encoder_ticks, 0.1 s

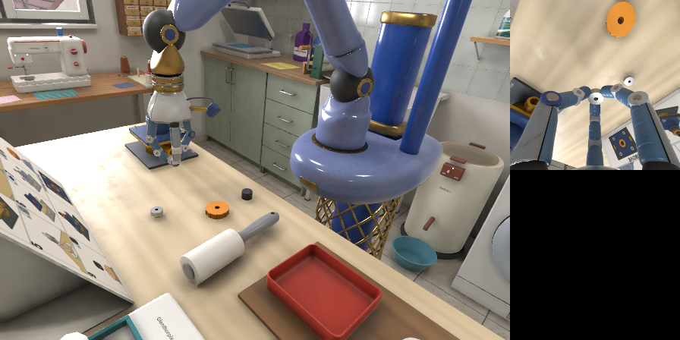R joints 17 29 4 97 -3 54 -24, 524 -116 100, 0 0 -100, 98 21 0, 19, tips 0 -16 146, 16 10 146, -15 9 147. Torso joints 558. Base. Camera 801 448 410, -60 -64 -48, -75 65 6
2242,2381,2095,3154,2019,2660,1774,19,0,-16,146,16,10,146,-15,9,147,558,0,0,2048

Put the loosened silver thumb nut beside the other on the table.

2206,2402,2090,3179,2019,2613,1839,4,0,-7,141,1,3,138,1,1,138,558,0,0,2048
